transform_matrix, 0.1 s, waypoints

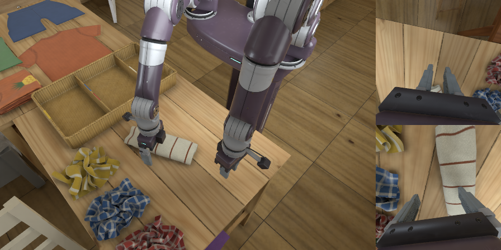R 503 33 68, 0 1 -100, -89 -45 0, 94. L 399 279 121, 1 0 -100, 100 0 0, 28. Base. Camera 743 462 831, -42 -44 -79, -72 69 -1
right matrix: 0.454 -0.891 0.000 0.503 -0.891 -0.454 0.006 0.033 -0.005 -0.003 -1.000 0.068; gripper: 0.094
left matrix: 0.003 1.000 0.005 0.399 1.000 -0.003 0.001 0.279 0.001 0.005 -1.000 0.121; gripper: 0.028
base: 0.000 0.000 0.000

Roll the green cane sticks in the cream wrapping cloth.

right matrix: 0.454 -0.891 0.013 0.490 -0.891 -0.454 0.012 0.025 -0.005 -0.018 -1.000 0.076
left matrix: 0.003 1.000 0.009 0.399 1.000 -0.003 0.001 0.279 0.001 0.009 -1.000 0.122
